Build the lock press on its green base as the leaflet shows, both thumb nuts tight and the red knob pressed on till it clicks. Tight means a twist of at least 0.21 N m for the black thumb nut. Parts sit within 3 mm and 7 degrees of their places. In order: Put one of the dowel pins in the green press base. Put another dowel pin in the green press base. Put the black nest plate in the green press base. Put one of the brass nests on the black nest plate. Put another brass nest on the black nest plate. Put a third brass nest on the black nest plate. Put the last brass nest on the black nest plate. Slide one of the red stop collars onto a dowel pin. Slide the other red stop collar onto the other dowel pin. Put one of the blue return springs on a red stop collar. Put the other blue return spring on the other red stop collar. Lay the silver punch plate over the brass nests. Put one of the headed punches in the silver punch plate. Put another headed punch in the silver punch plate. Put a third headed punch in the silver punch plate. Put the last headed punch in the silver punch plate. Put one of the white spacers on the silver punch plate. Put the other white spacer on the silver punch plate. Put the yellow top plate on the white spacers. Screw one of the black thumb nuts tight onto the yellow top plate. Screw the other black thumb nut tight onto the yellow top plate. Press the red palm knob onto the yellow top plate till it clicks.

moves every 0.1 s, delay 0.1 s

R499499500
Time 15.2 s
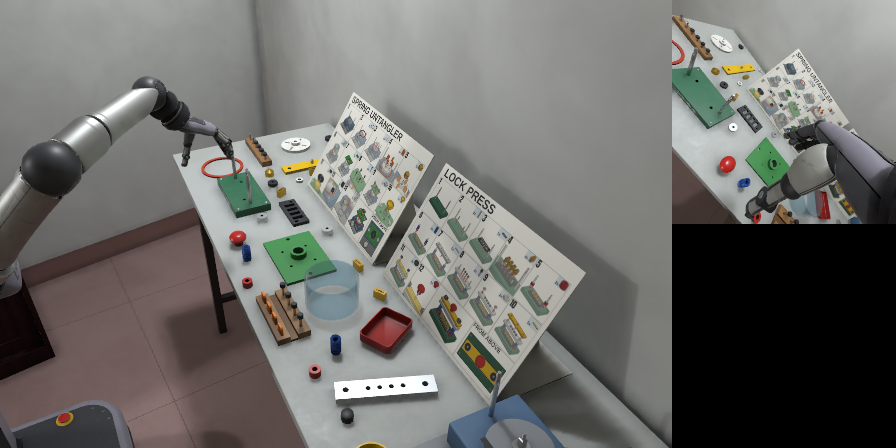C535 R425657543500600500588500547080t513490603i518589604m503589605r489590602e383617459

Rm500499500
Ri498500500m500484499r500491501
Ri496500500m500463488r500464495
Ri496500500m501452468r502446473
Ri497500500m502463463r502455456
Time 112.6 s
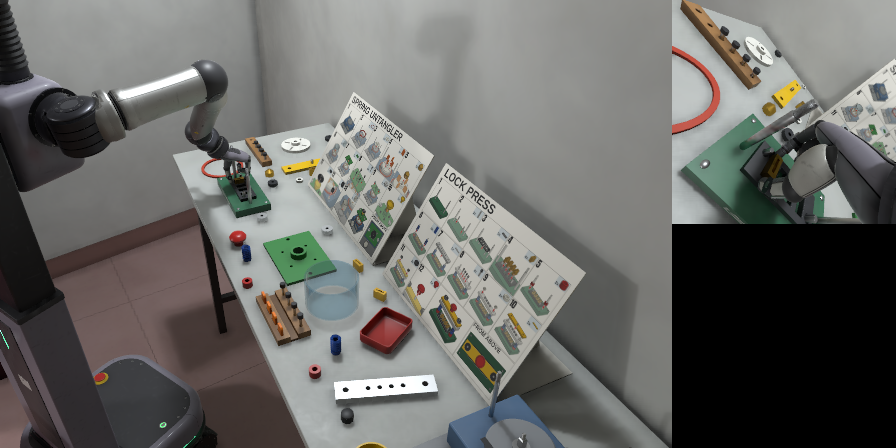C535 R429712615502600502591497541027t512509604i512560605m505538554r492535549e429617555

Rt500502500i500502500m500499506r500499504
Rt500503500i500497500m500500505r500500503
Rt500503500
Rm500500502
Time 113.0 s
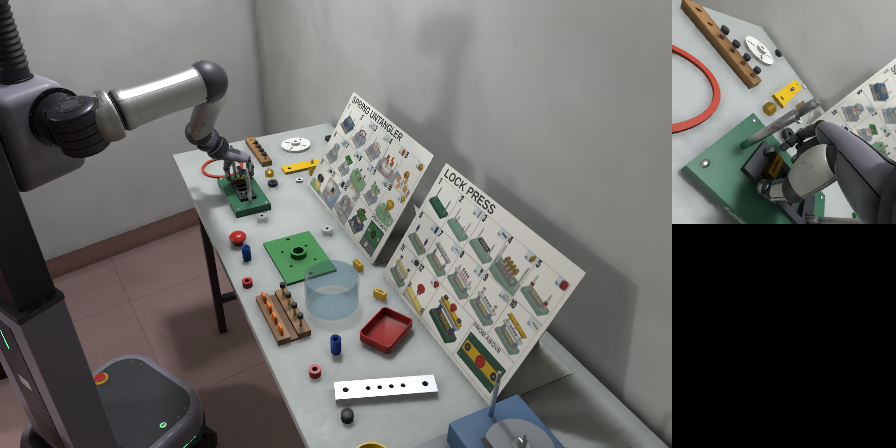C535 R429712615502600501591497541029t512509604i512566605m505537561r492534554e429617555

Rr500500501
Rt500502500
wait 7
Rt501500500
hold
hold
hold
hold
Rt500500501
hold
Rt500499501
Rt500499500
hold
hold
hold
hold
hold
Rt500499499
hold
hold
hold
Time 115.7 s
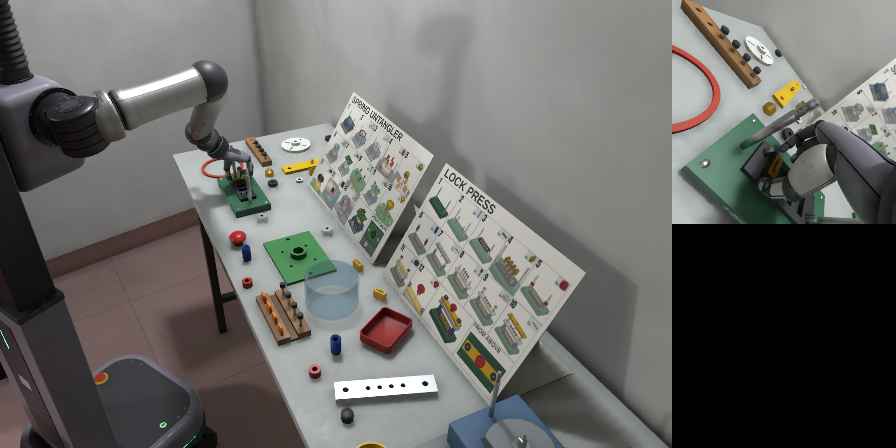C535 R429712615502600501591497541027t513511604i512565605m505537562r492534556e429617555

Rt500499500
hold
hold
Rt500499501
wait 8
R499497500
R500488500
R504477502500501500500
R517472508500502500500t500501500
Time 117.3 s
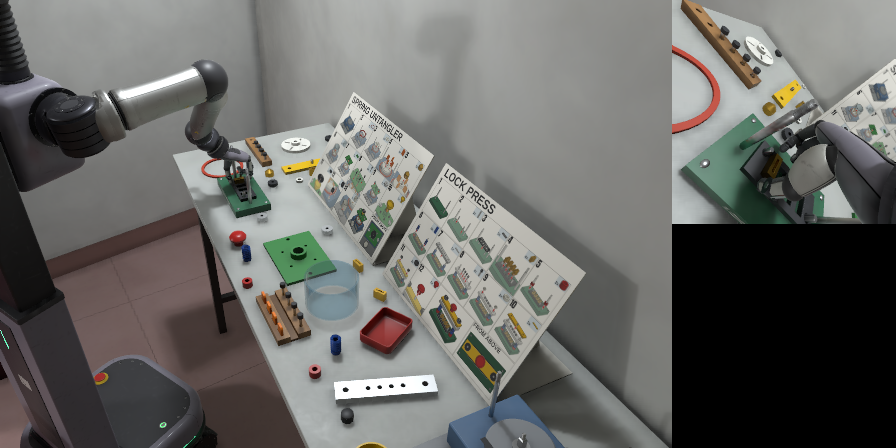C535 R429711615502600501591498542028t513510605i512565605m505537562r492534556e429615554

R530474513499503501500t500504500
R537481516499504501500
R535488516
R523493511
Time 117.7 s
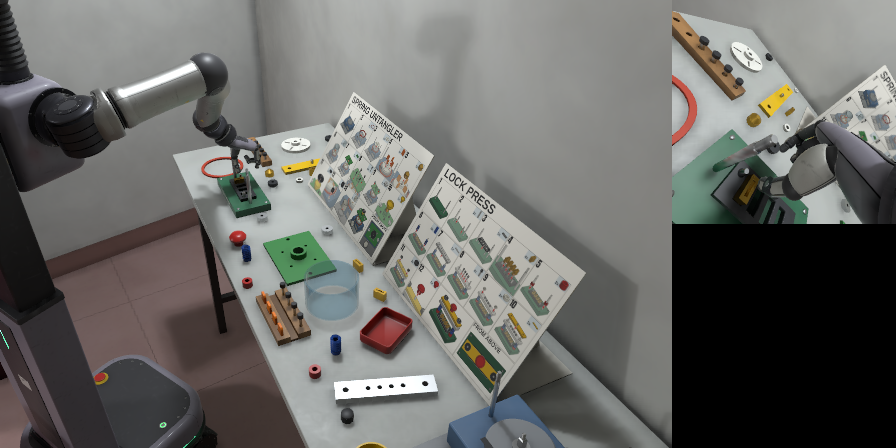C535 R438703619501600500592499538025t513513605i512565605m505537562r492534556e430612552

R511496506500501500500
hold
hold
R499499500
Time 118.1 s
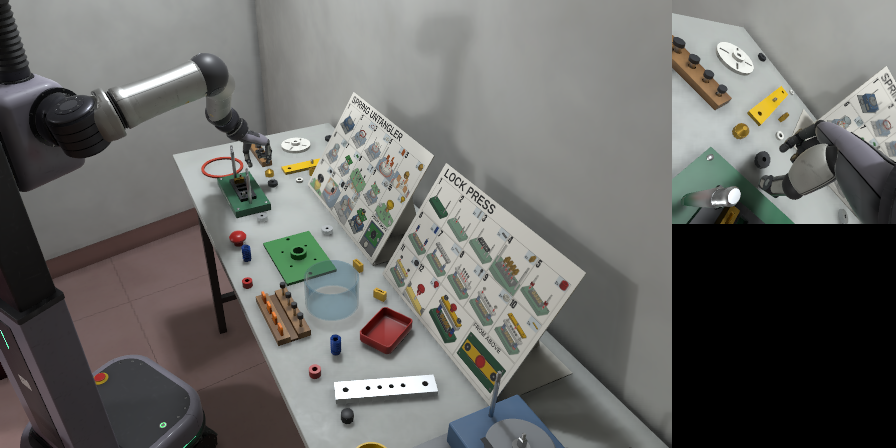C535 R442702621501600500593499537024t513514605i512565605m505537562r492534556e430612553

hold
B504498500
B516491500
B530483500
B541477500
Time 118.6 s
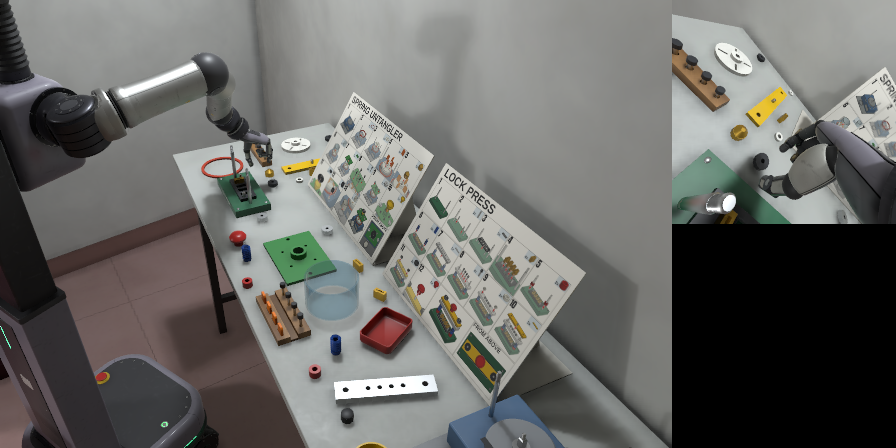C535 R445701622501600501593498537024t513514605i512565605m505537562r492534556e436612555

B546475500
B543476500
B534481500
B519489500
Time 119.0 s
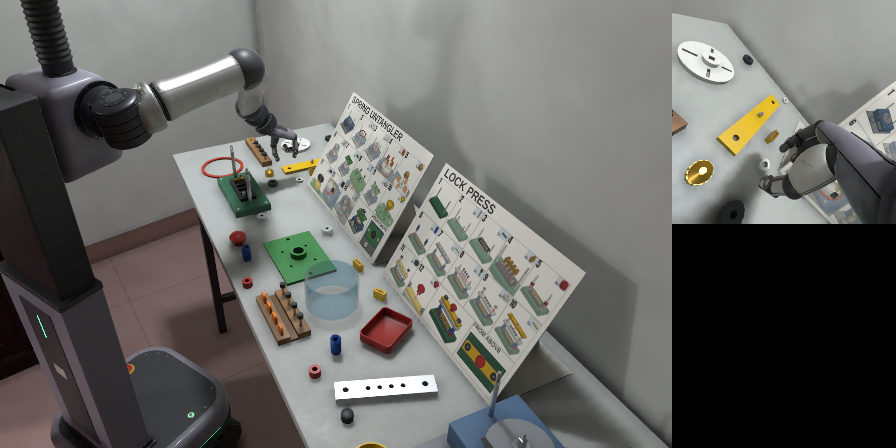C535 R465703632500600500593500537024t513514605i512565605m505537562r492534556e454612564

hold
hold
hold
hold
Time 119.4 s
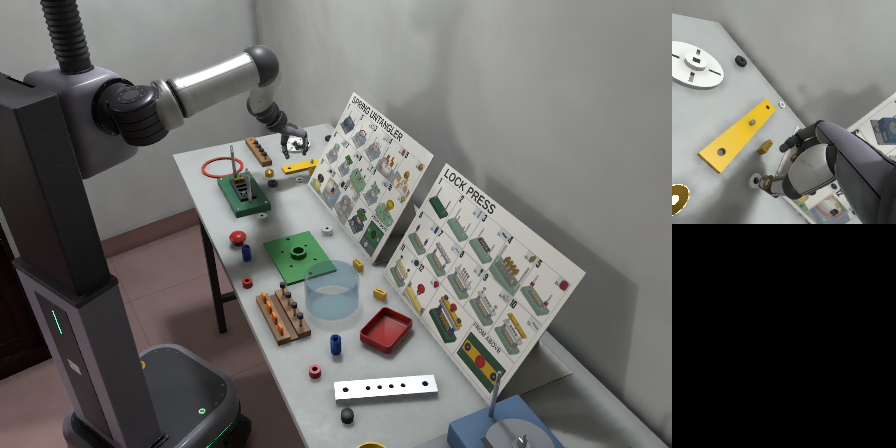C535 R467702633501600500593499537024t513514605i512565605m505537562r492534556e455612564

hold
hold
hold
R500499500t500499500i500501501
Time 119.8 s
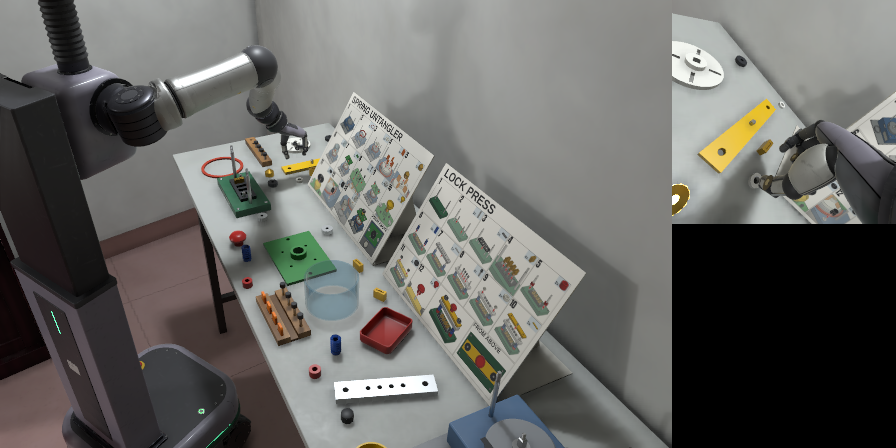C535 R468702633501600500593499537024t513514605i512565605m505537562r492534556e455612564

R508500504500501500500t500498500i500502501
R518501508500503500500i500502500
R530503513500505500500
R535507516500506501500
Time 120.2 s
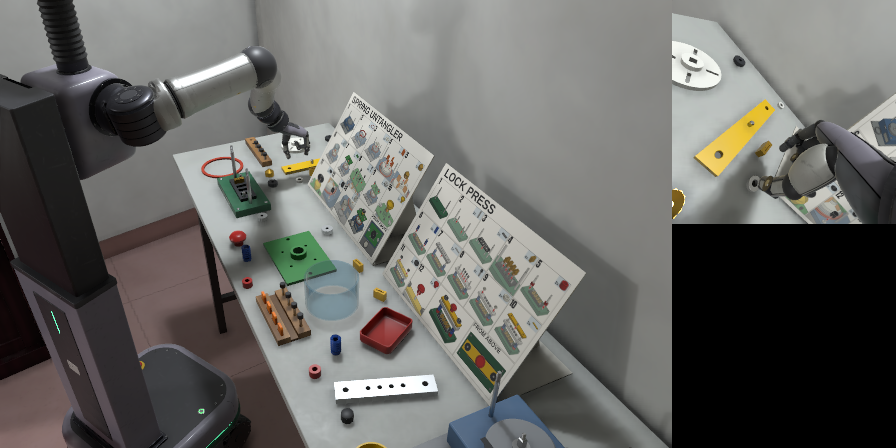C535 R471703634501600500593499536026t513512605i512566605m505537562r492534556e455614565

R529514513500505500500
R518520508
R507517503
R502510500
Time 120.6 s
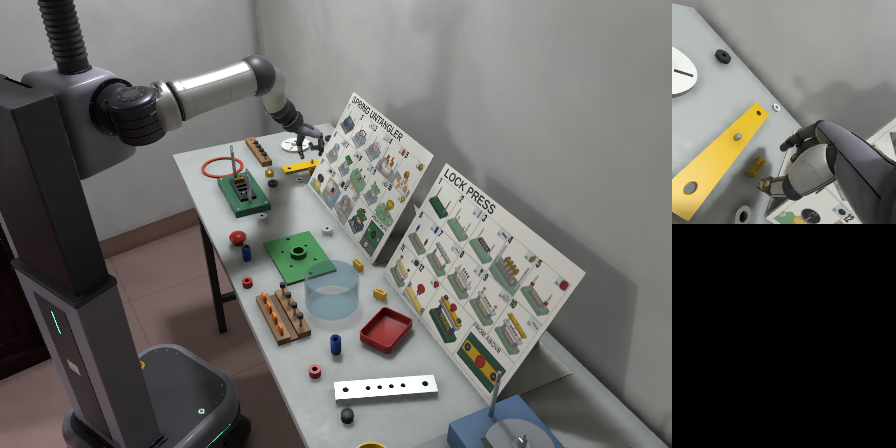C535 R480707638500600500595500531027t513512605i512567605m505537562r492534556e453621569

R500503500
hold
hold
hold
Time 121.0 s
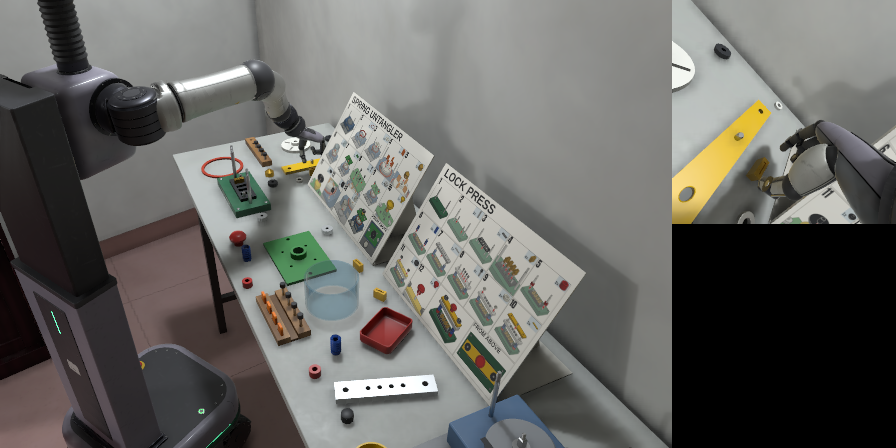C535 R480709638500600500595500531027t513512605i512567605m505537562r492534556e453622569

hold
hold
hold
R498498499
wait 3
R500507499500500501500
R500515498500499501500
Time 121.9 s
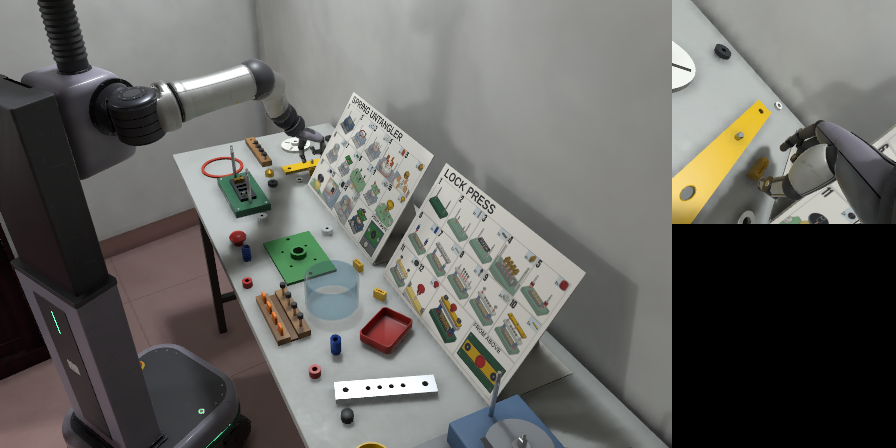C535 R480709638500600500595500531027t513512605i512567605m505537562r492534556e453622569

R500520498
R500520499
R499517500
R499513500
